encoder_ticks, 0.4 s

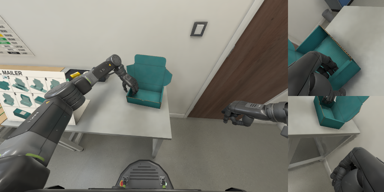R joints -18 57 45 132 87 -89 -13, 298 -369 986, 0 0 -100, 82 58 0, 0, tips 21 44 81, 17 48 124, 6 44 74, -10 40 67, -22 39 60. L joints 78 17 -72 46 -75 89 93, 561 104 896, 2 6 -100, 40 91 6, 38, tips 15 -20 124, 21 -73 125, 4 -73 125, -12 -73 121, -28 -75 109. Torso joints 294. Base. Camera 92 -1 1383, 67 1 -75, 1 -100 0
1848,2696,2556,3547,3040,1034,1903,0,21,44,81,17,48,124,6,44,74,-10,40,67,-22,39,60,2940,2243,1226,2569,1191,3056,3101,38,15,-20,124,21,-73,125,4,-73,125,-12,-73,121,-28,-75,109,294,0,0,2048

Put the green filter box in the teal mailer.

1848,2696,2556,3547,3039,1034,1904,0,21,44,81,18,47,124,6,44,75,-10,40,66,-22,39,61,2971,2289,1241,2661,1211,3079,3173,38,15,-21,124,21,-73,125,4,-73,125,-12,-73,121,-28,-75,109,294,0,0,2048
